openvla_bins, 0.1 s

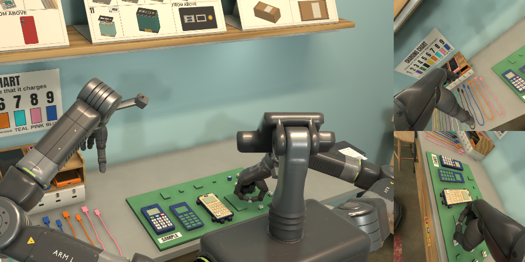R 166 221 1363, 4 89 45, -96 -8 26, 0, tips 18 36 106, 19 57 107, 7 44 67, -10 41 60, -21 41 55. L -249 61 1064, -7 89 46, 49 43 -76, 96, tips 15 12 123, 21 -106 124, 4 -106 125, -13 -107 122, -28 -104 102. Base. Camera 864, 6 -89 -46

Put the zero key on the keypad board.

116 130 122 127 158 139 0 128 128 128 128 128 128 128 128 128 128 128 128 128 128 128 128 128 128 128 128 128 255 128 128 128 128 128 128 128 128 128 128 128 128 128 128 128 128 128 128
